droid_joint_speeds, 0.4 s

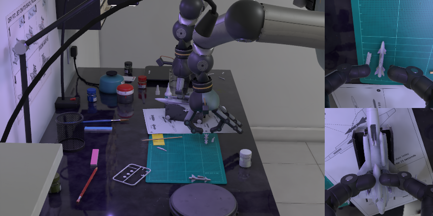R joints 111 25 -122 99 -65 15 -92, 539 -150 828, -1 -1 -100, -29 -96 2, 3, tips 0 -13 129, 23 82 143, 0 8 131, -23 83 143. L joints 101 11 -115 96 -68 15 -11, 469 27 782, -13 1 -99, 99 -8 -13, 20, tips 0 20 129, 23 -103 129, 0 -18 130, -23 -103 129. Torso joints 633. Base. Camera 609 1398 1476, 0 -91 -41, -100 -1 1

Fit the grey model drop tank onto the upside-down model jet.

[-0.02, 0.05, 0.01, 0.02, 0.05, -0.03, -0.01, 1.00, 0.000, 0.000, 0.000, 0.000, 0.000, 0.000, 0.000, 0.000, 0.000, 0.000, 0.000, 0.000, 0.00, 0.00, 0.00, 0.00, 0.00, 0.00, 0.00, 0.84, 0.000, 0.000, 0.000, 0.000, 0.000, 0.000, 0.000, 0.000, 0.000, 0.000, 0.000, 0.000, 0.000, 0.000, 0.000, 0.000]
